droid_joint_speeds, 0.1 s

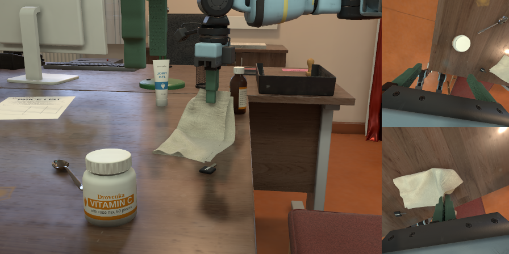R joints 123 86 -91 99 89 -88 27, 440 -544 91, 1 0 -100, -24 -97 0, 3. L joints 138 0 -85 79 -77 98 -100, 482 -73 236, 0 0 -100, 0 -100 0, 110. Torso joints 305. Camera 378 409 283, 11 -96 -26, -99 -11 1

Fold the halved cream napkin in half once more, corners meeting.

[0.02, -0.14, 0.11, 0.23, 0.02, -0.12, 0.37, 0.96, 0.00, 0.00, 0.00, 0.01, 0.00, 0.00, 0.01, 0.00, 0.000]
